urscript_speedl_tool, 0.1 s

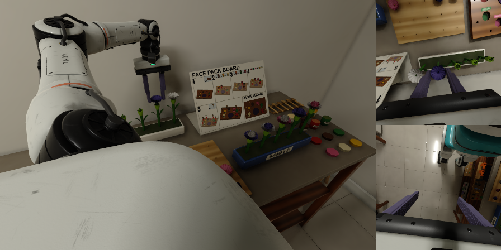R 305 230 -149, 0 100 0, -36 0 93, 128. L -134 396 671, 0 100 0, -93 0 -36, 49. Base. Head 69 39. Camera 603, 0 63 78, 100 0 0

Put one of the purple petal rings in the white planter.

speedl(in_tool([0.000, 0.000, 0.000, 0.00, 0.00, 0.00]), a=5) # right
rq_move(0) # right
speedl(in_tool([0.001, 0.000, 0.036, 0.00, 0.00, 0.00]), a=5) # left
rq_move(178) # left
set_base([0.000, 0.000, 0.00])
set_head([0.00, 0.00])
